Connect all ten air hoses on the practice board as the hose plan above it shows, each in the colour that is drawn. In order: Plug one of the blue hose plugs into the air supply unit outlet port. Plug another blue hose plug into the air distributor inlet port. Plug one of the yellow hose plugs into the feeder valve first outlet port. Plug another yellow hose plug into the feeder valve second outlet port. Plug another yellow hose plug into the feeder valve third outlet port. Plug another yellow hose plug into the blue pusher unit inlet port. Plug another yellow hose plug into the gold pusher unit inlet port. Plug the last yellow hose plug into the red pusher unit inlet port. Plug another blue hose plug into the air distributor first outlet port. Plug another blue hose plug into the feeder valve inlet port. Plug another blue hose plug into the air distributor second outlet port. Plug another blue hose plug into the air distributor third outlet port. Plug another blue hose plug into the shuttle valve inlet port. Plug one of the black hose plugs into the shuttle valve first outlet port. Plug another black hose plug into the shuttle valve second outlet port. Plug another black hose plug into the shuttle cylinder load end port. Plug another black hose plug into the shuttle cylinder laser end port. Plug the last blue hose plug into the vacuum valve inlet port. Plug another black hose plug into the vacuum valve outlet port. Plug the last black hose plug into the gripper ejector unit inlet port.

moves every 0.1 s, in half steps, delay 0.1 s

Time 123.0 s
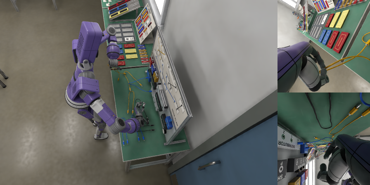C559 R542858441537461584457573553006t518532606i518562607m506544574r490541566e490804360 L463851530462592507483500401000t518461607i520449608m507455563r490457556e461782569

L504496493e511490494
L509492487500502500500e525482485
L516490477500504500500e536476476
L521486468500506500500e548472465
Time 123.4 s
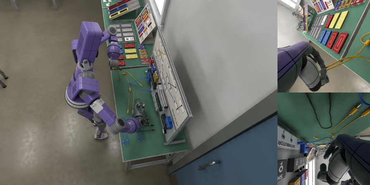C559 R542859441537461584457573553006t518532606i518562607m506544574r490541566e490804360 L464850528462592507482500402000t518461607i520449608m507455563r490457556e464780568

L525482464500506500500e549466458
L525482464500506503500e548464457
L523480464499506501500e542458454
L521482465499506501500e536460455
